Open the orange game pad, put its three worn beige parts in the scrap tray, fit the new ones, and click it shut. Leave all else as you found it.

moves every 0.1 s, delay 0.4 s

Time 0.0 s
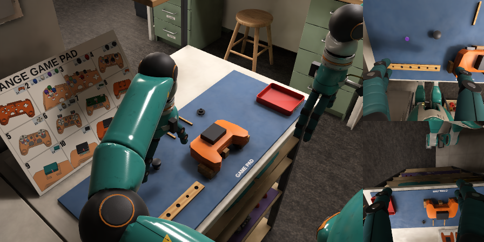C541 R578627401500600500434500425126t500425646i512574647m488574647e652559410 L487643386500600500567500575126t500575645i512426647m488426647e475597313

hold
B501497501
B503491503
B506483506
B509476508
B511472509
B511471509
B509475509
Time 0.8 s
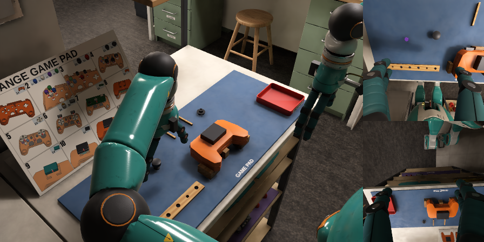C541 R578627403500600500434500425126t500425646i512574647m488574647e652559412 L487643387500600500566500575126t500575645i512426647m488426647e476597314

B506482507
B503490503
hold
hold
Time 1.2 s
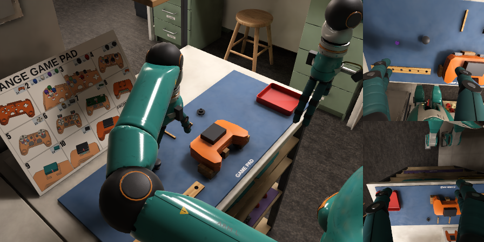C541 R580628415500600500436500423126t500425646i512574647m488574647e654559424 L490643397500600500564500577126t500575645i512426647m488426647e480597322

hold
hold
hold
R500499500t500504500i500496500m500496500 L502501502500496500500t500496500i500504500m500504500
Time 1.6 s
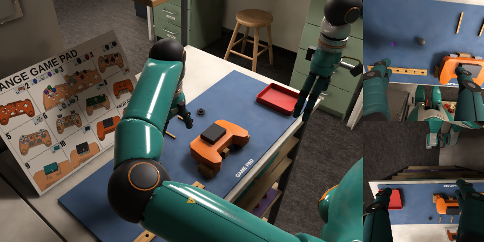C541 R581628418500600500437500423126t500425646i512574647m488574647e654559430 L491643399500600500563500577126t500575645i512426647m488426647e482597326

R500498500t500512500i500488500m500488500e500503505 L504501503500490499500t500488500i500512500m500512500
R501498500e500504506 L509502505499482499500t500488500i500512500m500512500
Rt500510499i500489499m500489499 L513504507499475499500t500490500i500511500m500511500
Rt500507499i500490499m500490499 L514505509499470498500t500493500i500511500m500511500
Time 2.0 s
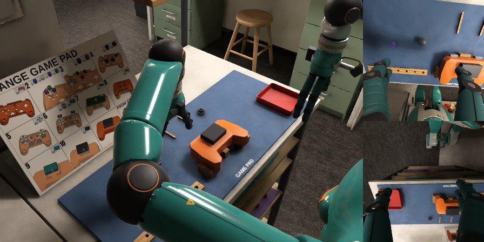C541 R581627418500600500437500423126t500425646i512574647m488574647e654559430 L491643399500600500563500578126t500575645i512426647m488426647e482597326

Rt500506500i500496500m500496500 L515505509499466497500t500494500i500511500m500511500
Rt500506500i500495500m500495500 L516505510500464497500t500494500i500504500m500504500
Rt500498501i500496501m500496501 L516505511500464498500t500494500i500504500m500504500
Rt500508502i500487501m500487501 L517505510500465498500t500499500
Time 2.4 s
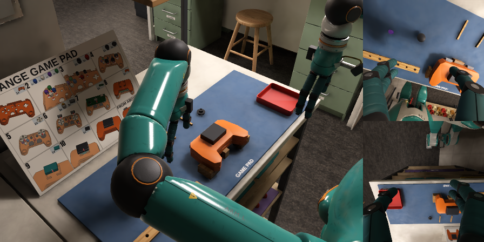C541 R581627418500600500437500423104t500438646i512560647m488560647e655560431 L495645401502600499537500593105t500562646i512440647m488440647e483597328

Rt500502500i500499500m500499500 L517505510501464498500t500493501i500511500m500511500
Rt500509500i500495500m500495500 L516506509501465498500t500498500i500502500m500502500
Rt500499498i500505499m500505499 L516506508501467498500t500496500i500502500m500502500e503496503
L513504507501473498500t500500499i500496500m500496500e503494501
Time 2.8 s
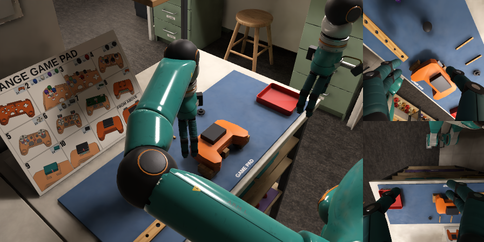C541 R581627418500600500437500423095t500442646i512554647m488554647e655560431 L502647406506600501484500599090t500555646i512447647m488447647e485597332

L509503505501479498500
Rt500499500 L506502503501487499500
L503500501501494500500
L501500500
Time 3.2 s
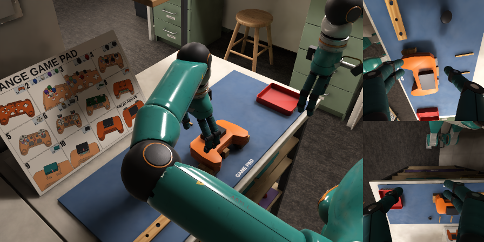C541 R581627418500600500437500423085t500448646i512550647m488550647e655560431 L509649410507600506438500578082t500551646i512452647m488452647e486596334

hold
hold
hold
hold
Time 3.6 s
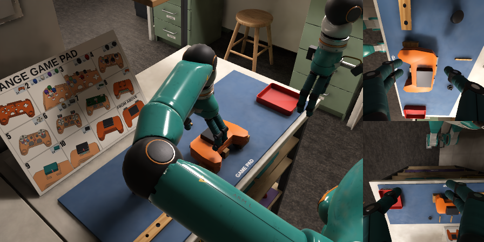C541 R581627418500600500437500423090t500445645i512553646m488553646e655561431 L512650411507599508426500567085t500552646i512450647m488450647e487595335

R500500501
R500499504500500501500
R500497508499500503500e507503502
R500495511499500504500e511505503
R501494514499501505500e513508506
R501494518499501506500e516512508
R501494522499500508500e517515509
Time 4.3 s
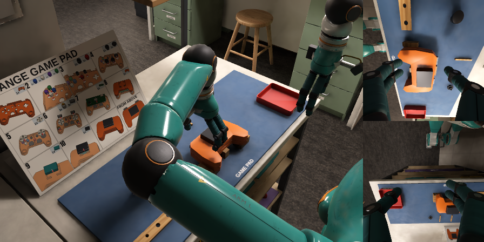C541 R581627419499600499437499423090t500446645i512553646m488553646e655561432 L512650411507599508426500567085t500552646i512450647m488450647e487595334

R501496524498499508500e518519512
R501497525498499508500e517522514
R501499526498498508500e515525515
R500501526497497509500e513528517
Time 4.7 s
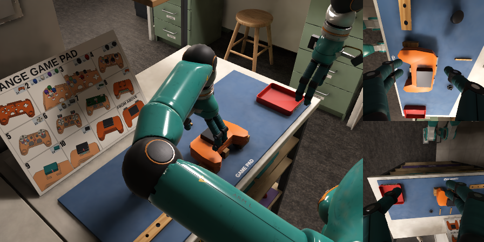C541 R581624426490599498436492423090t500446645i512553646m488553646e661565434 L512650411507599508426500567085t500552646i512450647m488450647e487595334

R498505524497496508500e509529519
R495508523497494508500
R491512521497492507500e499532522
R487515517498491506500e492531523
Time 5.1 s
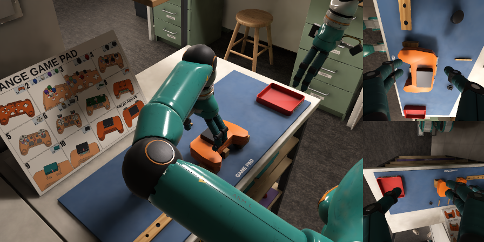C541 R581623437477597493440481422090t500446645i512553646m488553646e668575440 L512650411507599508426500567085t500552646i512450647m488450647e487595334

R483517513498490505500
R478518509499488504500e480529523
R475521504500486503500e473528523
R472519499502484502500e469521520
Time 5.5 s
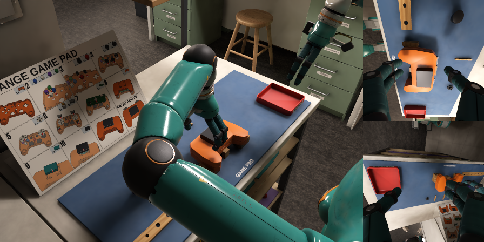C541 R578627447467593485452470418090t500446645i512553646m488553646e670589450 L512650411507599508426500567085t500552646i512450647m488450647e487595334

R470519496503484501500e466515517
R469517492504484500500e464510514
R469516489506483499500e462505511
R471514488507483499500e461501508
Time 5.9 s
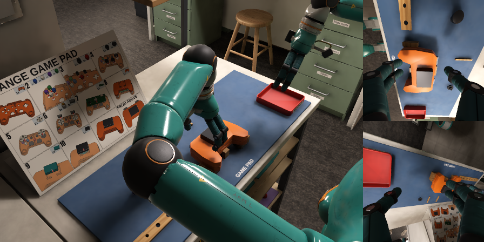C541 R568635449466591477470467410090t500446645i512553646m488553646e662601460 L512650411507599508426500567085t500552646i512450647m488450647e487595334

R473513487508484499500e463498505
R475511488509485498500e464493502
R478510489509486497500e466492500
R481507490509487498500e470491498
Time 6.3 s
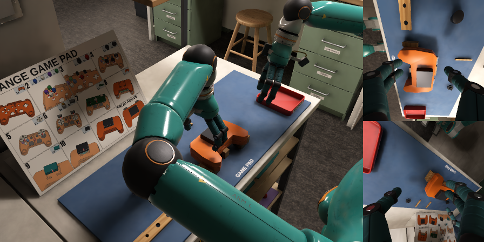C541 R555643446473593476494473404090t500446645i512553646m488553646e646606466 L512650411507599508426500567085t500552646i512450647m488450647e487595334

R484506491509488498500e475490497
R487504493509490498500e477490496 L500500500
R489503494507492498500e482491496
R491502496506493499500e486492496
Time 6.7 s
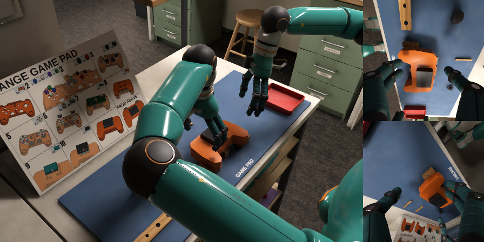C541 R545647441481597483516486402090t500446645i512553646m488553646e629604468 L512650411507599508426500567085t500552646i512450647m488450647e487595334

R494502497505495499500e491493497
R496500498
R498500499501499500500
hold
